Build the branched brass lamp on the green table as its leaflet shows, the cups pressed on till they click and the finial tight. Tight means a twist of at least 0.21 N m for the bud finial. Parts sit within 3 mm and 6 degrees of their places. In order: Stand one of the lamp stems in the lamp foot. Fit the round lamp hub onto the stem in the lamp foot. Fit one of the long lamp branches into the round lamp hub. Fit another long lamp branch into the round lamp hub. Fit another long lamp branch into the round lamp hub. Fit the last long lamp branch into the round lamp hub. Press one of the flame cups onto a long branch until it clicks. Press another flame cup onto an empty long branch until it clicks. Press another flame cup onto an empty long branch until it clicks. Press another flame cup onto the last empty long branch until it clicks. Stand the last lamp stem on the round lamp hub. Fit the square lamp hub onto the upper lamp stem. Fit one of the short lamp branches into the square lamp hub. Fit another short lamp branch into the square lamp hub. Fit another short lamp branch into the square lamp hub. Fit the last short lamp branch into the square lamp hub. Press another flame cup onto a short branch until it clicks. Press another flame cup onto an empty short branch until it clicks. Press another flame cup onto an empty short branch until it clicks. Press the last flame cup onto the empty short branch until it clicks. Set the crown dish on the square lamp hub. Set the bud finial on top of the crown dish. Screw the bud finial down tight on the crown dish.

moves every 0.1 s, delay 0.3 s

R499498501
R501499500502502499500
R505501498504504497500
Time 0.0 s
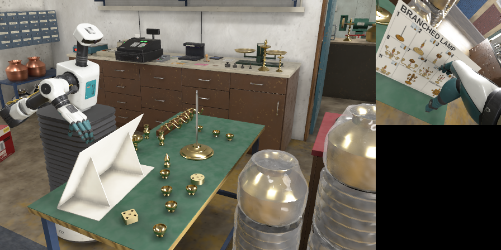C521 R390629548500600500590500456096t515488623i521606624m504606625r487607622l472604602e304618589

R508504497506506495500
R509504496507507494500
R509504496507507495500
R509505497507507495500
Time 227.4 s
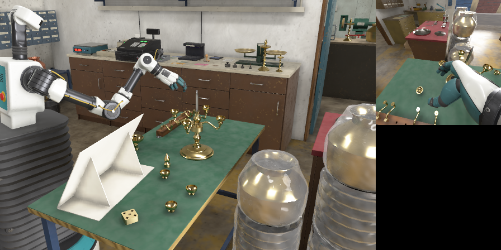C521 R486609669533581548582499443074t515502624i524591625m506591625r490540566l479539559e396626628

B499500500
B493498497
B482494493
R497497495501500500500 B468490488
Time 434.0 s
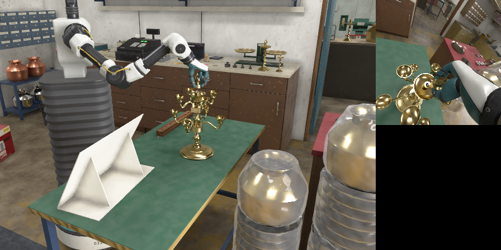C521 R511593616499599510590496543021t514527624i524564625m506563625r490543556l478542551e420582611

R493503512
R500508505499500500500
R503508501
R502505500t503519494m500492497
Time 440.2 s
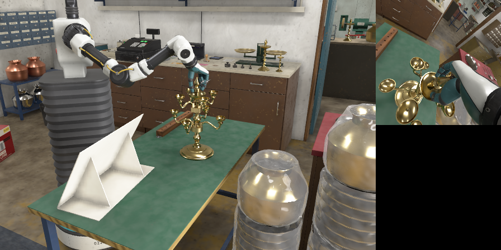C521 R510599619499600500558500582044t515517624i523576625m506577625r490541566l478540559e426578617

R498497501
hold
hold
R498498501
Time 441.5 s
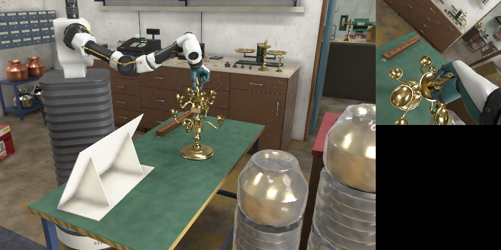C521 R510599619500600500537500593031t515523624i523569625m506569625r490541566l478540559e432571620

Rt500504500i500501500m501500500
Rm500501500
Rt500499500i500499499m500499499
Rt500502499i500496499m500495498
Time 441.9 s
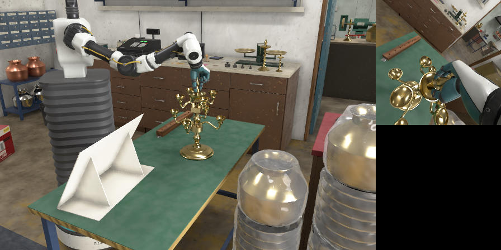C521 R510599619500600500537500593025t515526624i524566626m506565626r490541566l478540559e432571620

Rt500504499i500495499m500495499r500500497l501500498
Rm500495499
Rt500506499i499496499l501500497
Rt501507498i499496499m500495498r500500497
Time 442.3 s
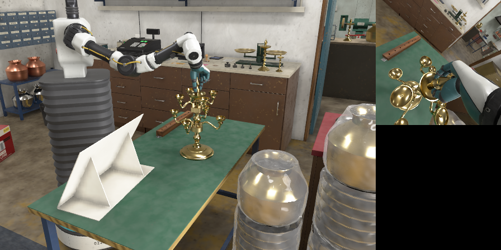C521 R510599619500600500537500593024t515527624i524567625m506566625r490541566l478540559e432571620

Rt501508498i499495499l500500498
Rt501508498m500494498r500500497l500500498
Rt501509498i499494499r500500497l500501498
Rt501510498m500493498l500501498
R498498500500505500500r500501497l500501498
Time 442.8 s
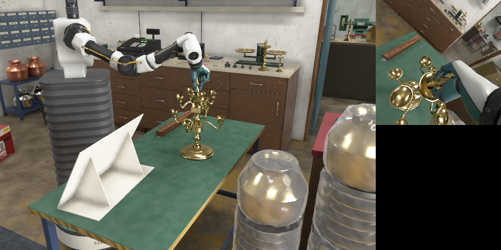C521 R510599619500600500537500593023t515528624i524566625m506565625r490541561l479540555e432571620

R498498500500514500500l500501498
R497498500499525500500
R497498500499536500500m499493497r499501499l500501498
R498498500500543500500
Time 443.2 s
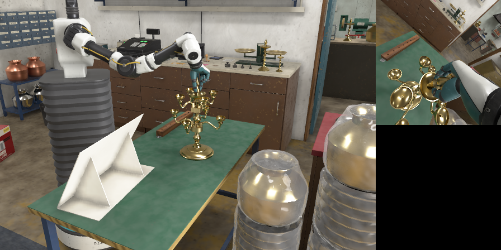C521 R510599619500600501545500589022t515528624i523566626m507565626r490541557l478541552e430574619

R498498501500547500500
R498498501500551500500t501509498i499493498r500501499
R499499501500551500500
R499499501499552500500
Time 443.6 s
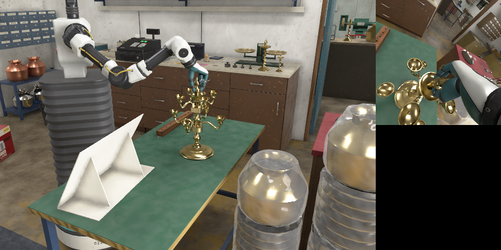C521 R510599619499600500587501549022t515529624i523566626m506565625r490542557l478542551e420586614

R498498501499551500500
R499498501499552500500
R499498500499552500500
R498498500499552500500
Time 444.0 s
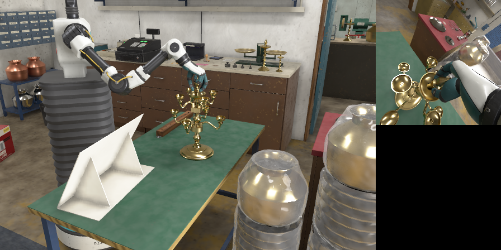C521 R510599619499600501599501485022t515528624i524565625m506564625r490543556l478542551e419593622

R498499500499551501500i499495499m500496499
R499498500499550501500
R499498500499548501500
R499498500499540500500
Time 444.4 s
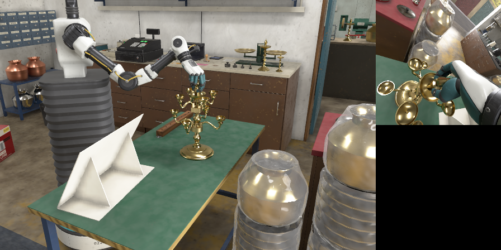C521 R510599619500600501561501421022t515527624i523565625m506563625r490543556l478542551e425594641

R498498500499531500500
R498498500499520500500
R498498500499509500500
hold
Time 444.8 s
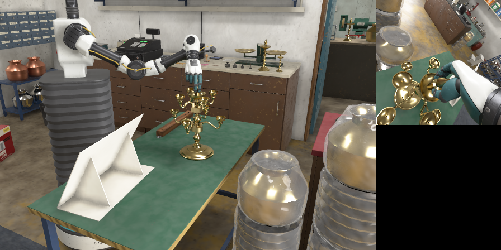C521 R510599619500600501501501400022t514527624i523564625m506563625r490543556l478542551e434582652

hold
Rt501509498i500497499m500497499
Rt500503500i500499500m500499500
Rt500499500i500501500m500501500
Rt500497500i500503500m500503500
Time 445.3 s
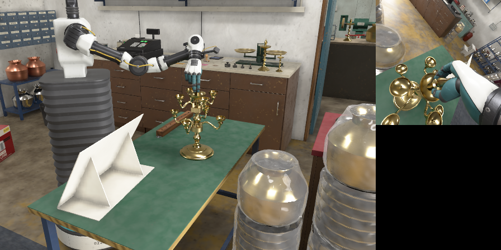C521 R509599619500600500488500401022t515526624i524565625m506563625r490543556l478542551e437577654

Rt500495500i500505500m500506500
Rt500490499i500511500m500512500r500500503l500498504
Rr500499504l500499503
Rt501496500r500498507l501498506
Rr500499504l500499502
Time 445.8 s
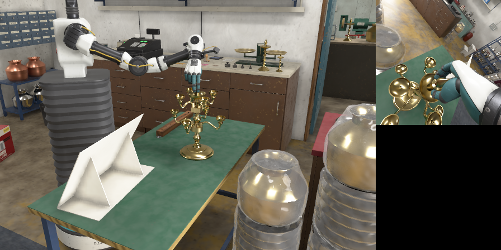C521 R509599619500600500488500401031t514522625i524568625m506567625r490543556l478542551e437577653

Rr500501504l501498503
Rt500501500r500500502l501499503
Rr500500502
R499498501500498500500
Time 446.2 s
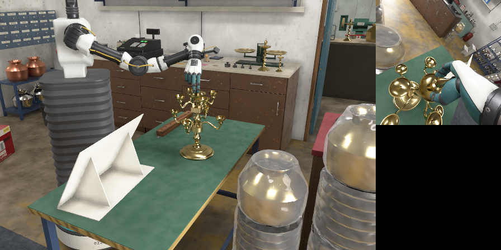C521 R509599619500600500489500401045t515516624i524576625m506576625r490541562l478540556e437577653

R499498501500491500500r500499501l500500501
R499498501500481500500r500499501
R498499500501469500500
R498498500501460500500r500500501
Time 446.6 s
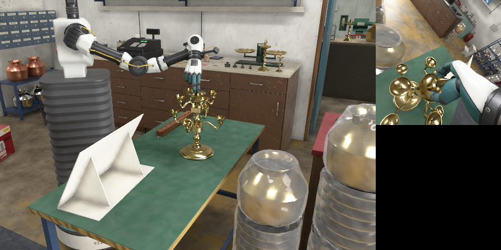C521 R510599619500600500491500400044t515517624i524576625m506576625r490541565l479539559e437577653

R498498501500453499500
R499498501500450499500
R499498501500449500500
R499498501500449500500
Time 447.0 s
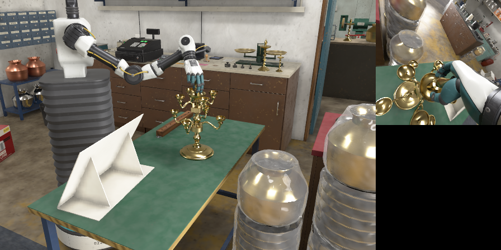C521 R510599619500600500548501412044t515517624i524576625m506576625r490541566l479538559e428591646

R499498501501449500500
R498498501501449500500
R498498501501449499500
R499498501501449499500
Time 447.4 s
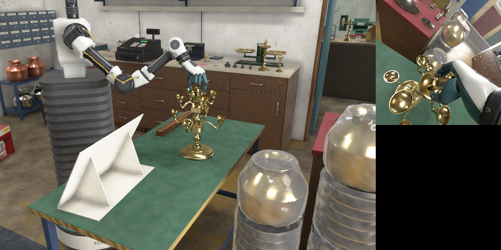C521 R510599619499600499592500461044t515517624i524576625m506576625r490541566l479538559e422595634

R499498500501450500500
R499497500501450500500
R499497500502453500500
R499497500501457500500
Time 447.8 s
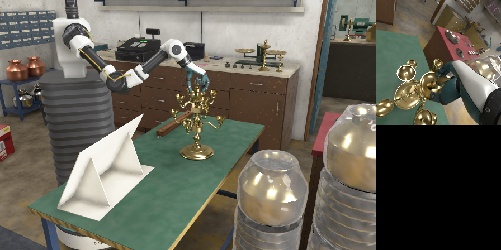C521 R509599619500600499590501543044t515517624i524576625m506576625r490541566l479538559e419588615

R499497501501465500500
R498498502500474500500
R498498501500486500500
R498498501500495500500
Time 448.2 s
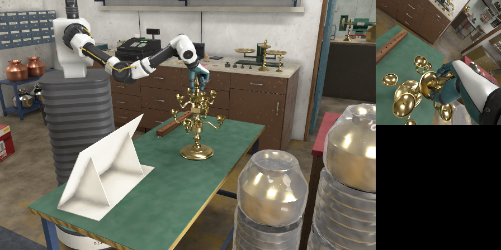C521 R510599619500600500548500588044t515517624i524576625m506576625r490541566l479538559e429575618

hold
hold
Rt500505500i500495500m500495500
hold
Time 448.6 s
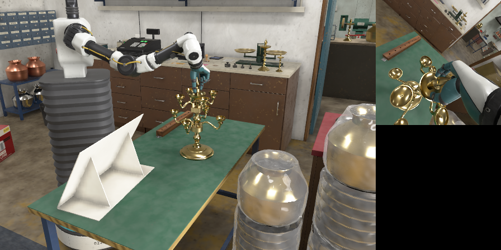C521 R510599619500600500536500593044t515517624i524576625m506576625r490541566l479538559e432571620

Ri500495500m500495500
Rt500504500i500495500m500495500
Rt500504500i500495500m500495500
Rt500504500i500495500m500495500
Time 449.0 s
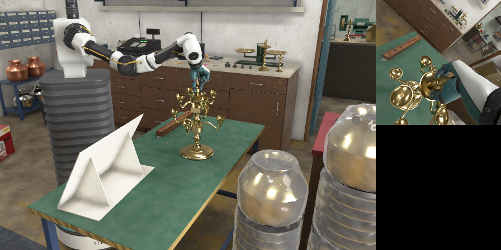C521 R510599619500600500537500593036t515521624i524572625m506572625r490541566l479538559e432571621

Rt500504500i500495500m500495500
Rt500504500i500497500m501500500
Rt500504500i500500499m500501500
Rt500501499i500498499m500498499
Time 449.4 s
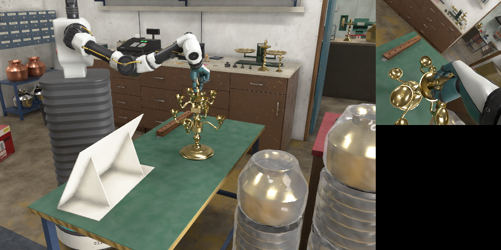C521 R510599619500600500537500593027t515525624i524567626m506567625r490541566l479538559e432571621

Rt500505499i499495499m500494499r500500499l500501499
Rt500507498i499493499m500493498r500500497l501500497
Rt500508498
Rt500509498m500494498r500500497l501501497
Rt501510498i499494499r500500497l501501497
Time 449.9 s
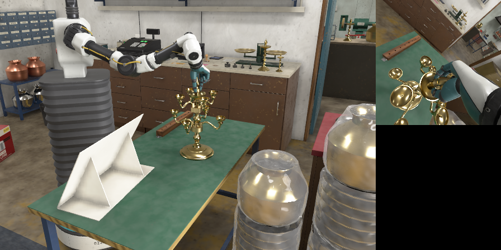C521 R510599619500600500537500593024t515527624i524566625m506566626r490541566l479539559e432571621

hold
R498498500500505500500t501510497i499493498m499493497r500500497l500500498
R498498500500514500500r500500497l500500498
R498498500499525500500
